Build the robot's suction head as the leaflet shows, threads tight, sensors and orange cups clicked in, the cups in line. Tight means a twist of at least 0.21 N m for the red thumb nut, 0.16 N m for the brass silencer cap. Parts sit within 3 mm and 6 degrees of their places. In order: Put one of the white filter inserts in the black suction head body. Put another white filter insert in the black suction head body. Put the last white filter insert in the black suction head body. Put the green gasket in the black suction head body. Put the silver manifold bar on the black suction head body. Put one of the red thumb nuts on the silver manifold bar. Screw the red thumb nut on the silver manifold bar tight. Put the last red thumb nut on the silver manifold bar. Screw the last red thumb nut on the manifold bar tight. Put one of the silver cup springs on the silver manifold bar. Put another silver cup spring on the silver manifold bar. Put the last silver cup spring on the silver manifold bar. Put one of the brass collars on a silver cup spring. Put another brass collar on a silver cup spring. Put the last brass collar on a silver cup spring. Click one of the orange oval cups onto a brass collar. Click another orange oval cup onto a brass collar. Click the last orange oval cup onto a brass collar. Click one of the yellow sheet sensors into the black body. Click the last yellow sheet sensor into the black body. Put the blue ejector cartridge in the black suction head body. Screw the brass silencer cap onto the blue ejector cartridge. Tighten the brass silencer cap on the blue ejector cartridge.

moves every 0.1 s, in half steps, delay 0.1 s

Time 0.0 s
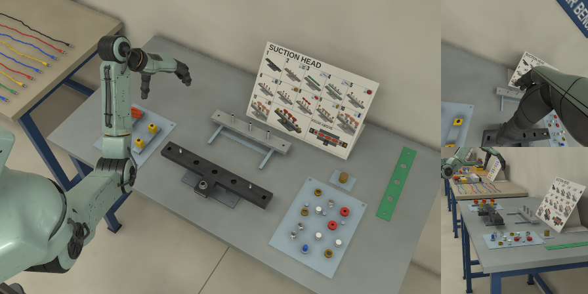C554 R448753493500600500583500556115t519487648i527625649m505626650r484626645e420754409

hold
Rm500498500
Ri497500500m500477498r500488501
Ri495500500m501448482r500451492
Ri494500499m502437455r502431465
Ri495500499m502457451r503444438
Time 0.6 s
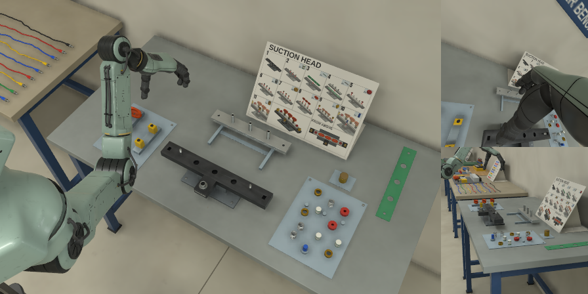C554 R448753493500600500583500556104t519487648i524625649m505596645r484604646e420754409

Rm502483467r504476447
hold
Rm500498492r500499493
Ri500501500m500499494r500500498
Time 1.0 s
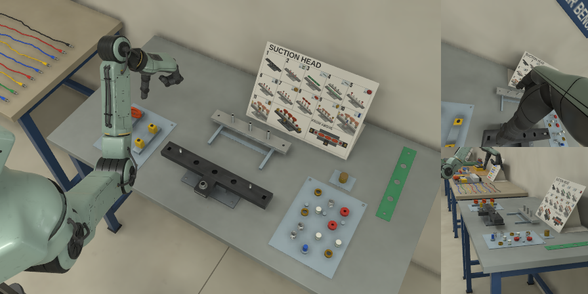C554 R447753493500600500583500556080t520487647i520620650m508553595r487549582e420754409

R511504491t500503501i500498500m500500496
R527512477t500507501i500494500
R548522460t500510501i500492500
R563526448500502500500t500510500i500491500
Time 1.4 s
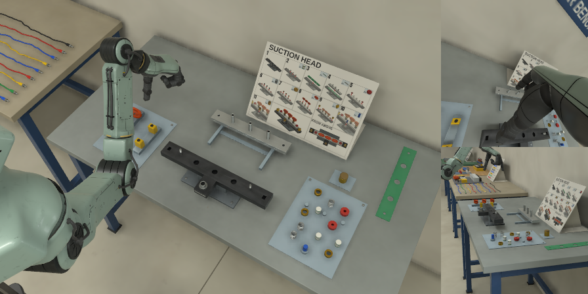C554 R450755491500600500583500556075t520491648i520616650m508552589r487549580e422756408

R573528439t500510500i500491500
R579530436500502500500t500510500i500490500
R581530434t500510500i500490500
R582528432498502500500t500511500i500489500
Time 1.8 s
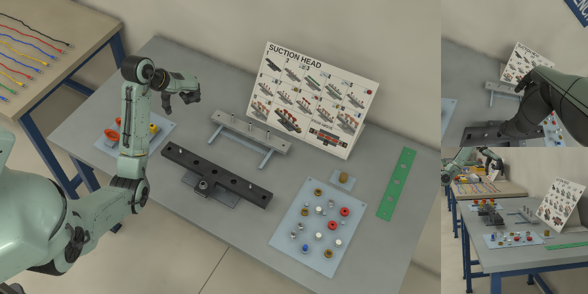C554 R466761479500600501584500555055t520504649i520604650m508552589r487549580e429764398

R582528432498504500500t500511500i500489500
R582528432t500510500i500489500
R582526432500502500500t500510500i500490500
R581526434t500510500i500494500
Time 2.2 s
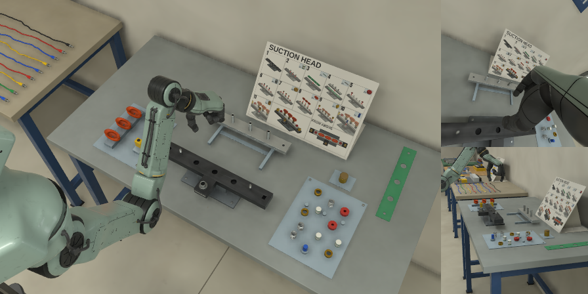C554 R484767464500600500585500553034t520518649i520590650m508552589r487549580e438770387

R581526434500502500500t499510500i500495500
R582528432t500503499i501493499
R582528432500502498500t501513497i502482496m500500497r500500497
R582528432500504498500t500501500i499500500m500500501r500499500
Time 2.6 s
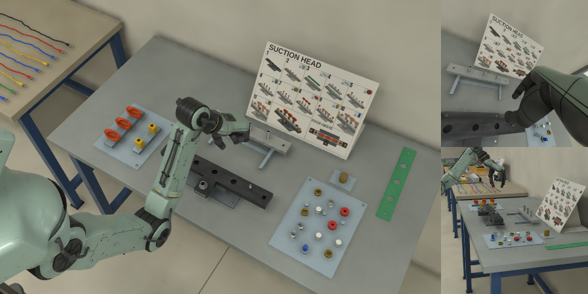C554 R503773449499600500585501552019t519529649i520581650m508552589r487549580e444774377

R580528432t500502500i500501500m500500501r500500501
R579528434t500497501i499509501
R579530434500502500500
R579532434
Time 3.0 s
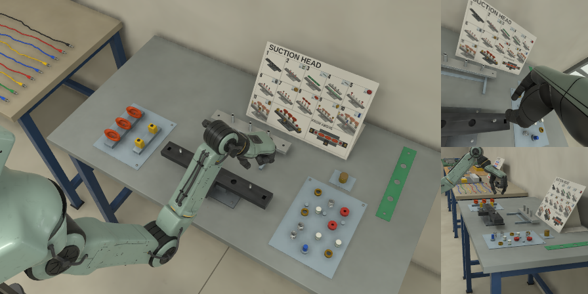C554 R521780434500600500586500551014t520532648i521578649m508552589r487549580e450776368

R579534434500504498500
R579536434
R577540436t500499500
R577542436498502498500
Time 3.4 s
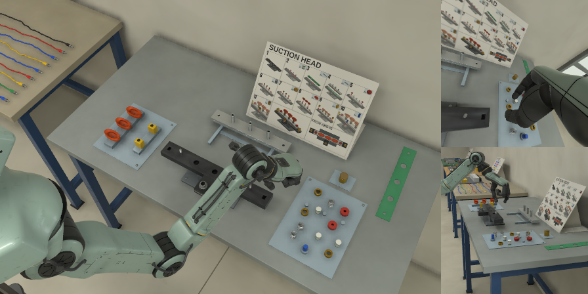C554 R539787420499600500587500550016t520531648i520582649m508552589r487549580e455777360

R575544437
R575548439500502498500
R570552443
R561554450500502498500
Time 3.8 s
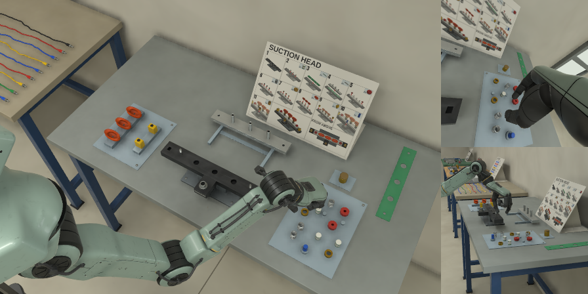C554 R556797406499600500587501549017t520531648i520582649m508552589r487549580e461775354

R550550458500504498500
R538546469
R529538480
R520528487
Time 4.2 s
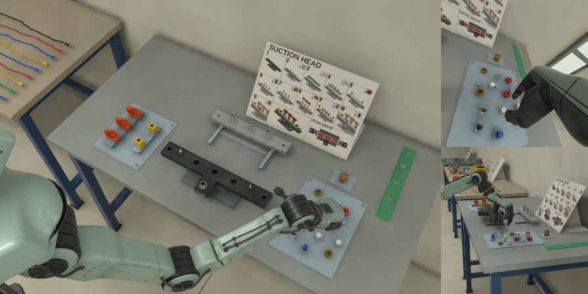C554 R568809396499600500588501547017t520531648i520582649m508552589r487549580e465774350

R511516491
hold
hold
hold
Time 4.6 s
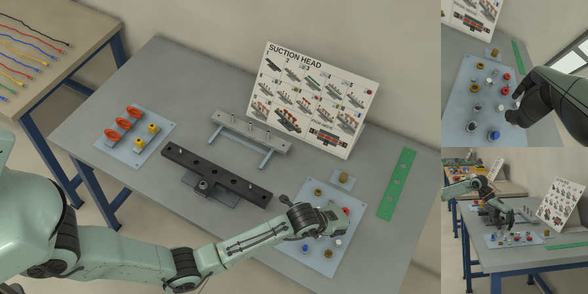C554 R571813394500600500588500547017t520531648i520582649m508552589r487549580e466774349

hold
R497518508
R494536511
R492544511
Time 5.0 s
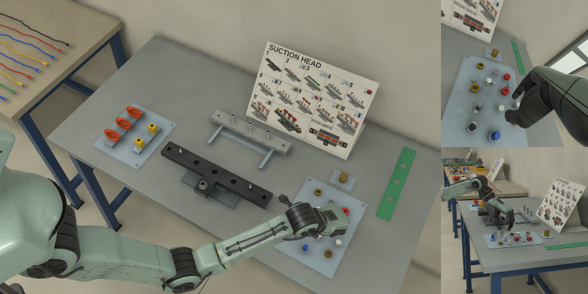C554 R570814395500600500588500547017t520531648i520582649m508552589r487549580e466774350

R495540507
R497532504
R500524500t500501500
R500514500t500504501i500497501
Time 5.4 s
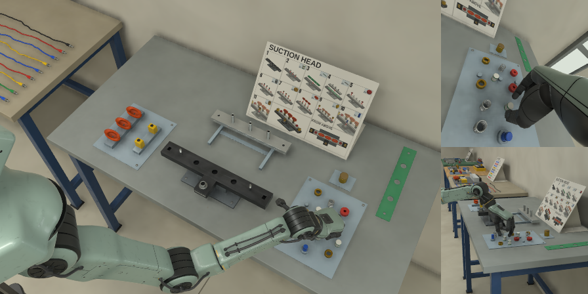C554 R569824396500600500588500547017t520531648i520582649m508552589r487549580e464775350

hold
Rt500504500i500496500
R500500500t500506500i501494500
Ri501494500
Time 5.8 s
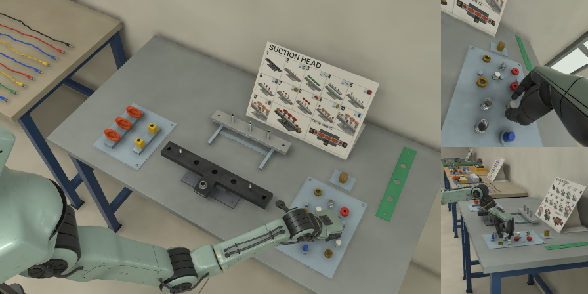C554 R569825396500600500588500547012t520535649i521579650m508552589r487549580e464775350

Rt499505500i500494500
Rt499505500i500494500
Rt500503499i500497499
Rt501508497i501492497m500500498r500500498
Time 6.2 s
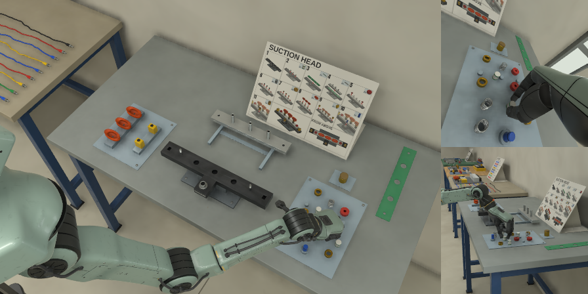C554 R569825396500600500588500547004t519539649i521573651m508552589r487549580e464775350

Rt502513496i502488496m500500496r500500496
R500496500t502513496i502488496
R498476502t502513496i502487496m500500496r500500496
R493454505500498500500m500500496r500500497
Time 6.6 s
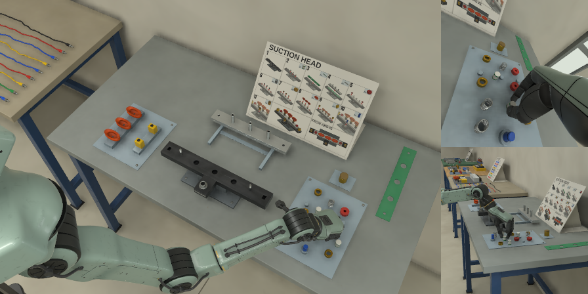C554 R569825396500600500588500547003t519540649i521572650m508553586r487549576e464775350

R478438515500494500500m500500496r500500497
R458430527500490500500m500500496r500500497
R438436540500488502500
R427444551500486502500m500500496r500501497
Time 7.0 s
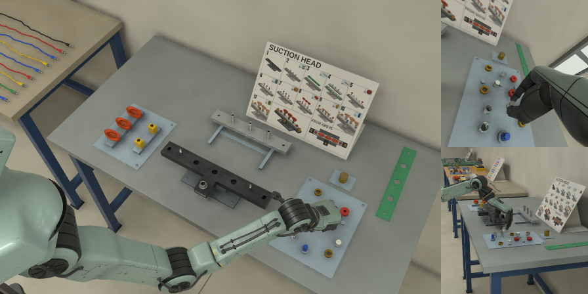C554 R564812399501600500586499551003t519541648i521572650m508553581r487549572e462776350

R420454556500486502500
R416464557500486502500m500501497r500501497
R412470557500486502500
R411474559500488502500r499501498
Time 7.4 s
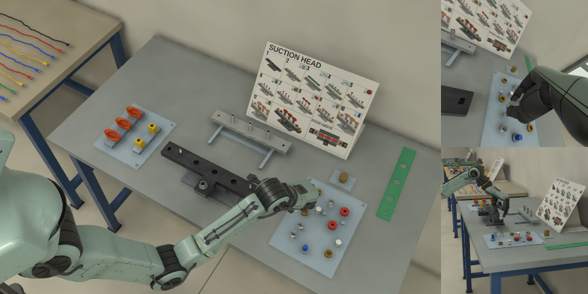C554 R547802411501600500581499559003t519541648i521572650m508553577r487550569e455779353

R411480561500488502500
R411484561500486502500
R409486560500486502500
R409488560500486502500
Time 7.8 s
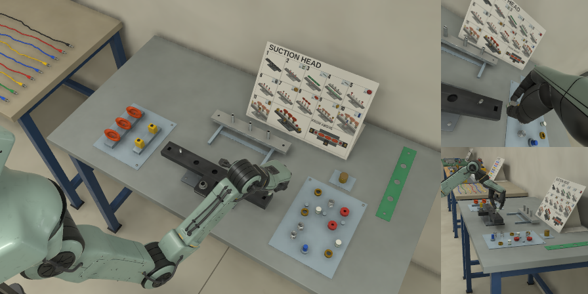C554 R527797424501600500575499566003t519541648i521572650m508554576r486551567e447781356

R409492560500486502500
R409498560500486502500
R411500561500488502500
R411502561502488502500
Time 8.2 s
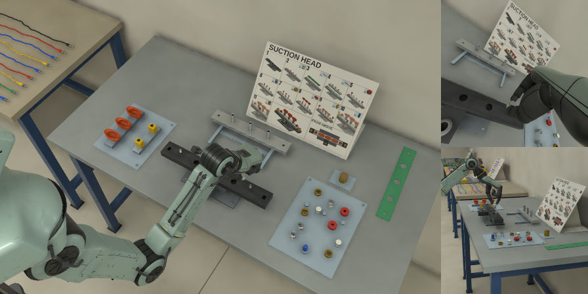C554 R507795437501600500568500574003t519541648i521572650m508554576r486551567e439783358

R409508560502486502500
R411514559500486502500
R418518554500488502500
R427520549502490502500
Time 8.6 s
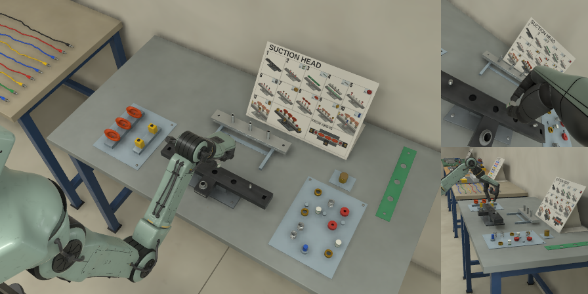C554 R487796450501600499560500580003t519541648i521572650m508554576r486551567e433783361

R440524540502490500500
R454524530502492500500
R467522522502494500500
R478518513
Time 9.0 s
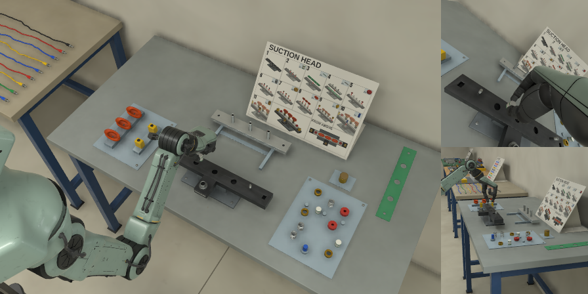C554 R472802460501600500554500584003t519541648i521572650m508554576r486551567e428784362

R489510507
R498504502
hold
hold
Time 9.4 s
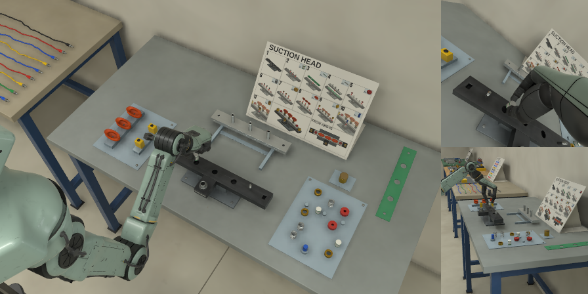C554 R470804461501600500553500585003t519541648i521572650m508554576r486551567e427784362

R500510500
R498522498
R498526498
R498522500
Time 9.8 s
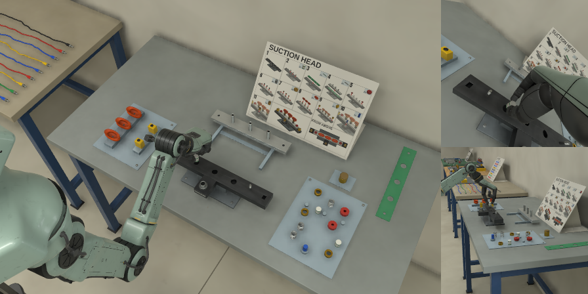C554 R470807461500600500553500585003t519541648i521572650m508554576r486551567e427785361

R500518500
R500514500
R500508500
hold
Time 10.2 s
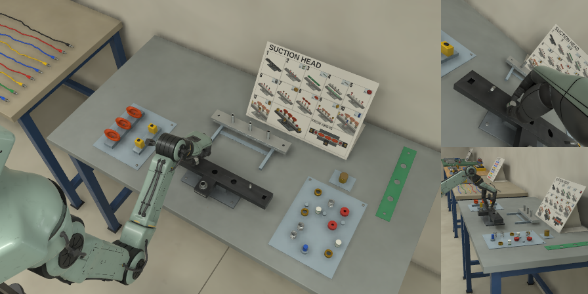C554 R470811461500600500553500585003t519541648i521572650m508554576r486551567e426785359

hold
Rt502509498i502490497r500501500
Rt501503499i501497499r500501500
R500498500t500499500i500501500r500499500
Rr500499500
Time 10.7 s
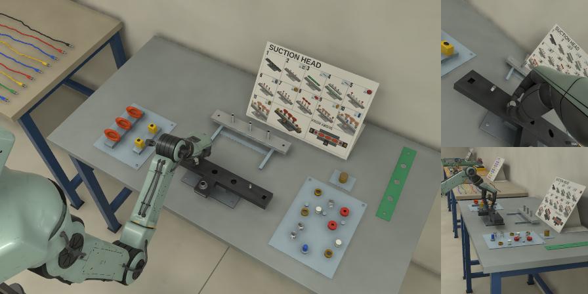C554 R470811461500600500553499585004t520540649i522572650m508554576r486552567e426785359

hold
R502496498t500499500i500501500
R506480497t500497500i499503500
R513464492500504500500t500493500i499507500m500499503r500499504
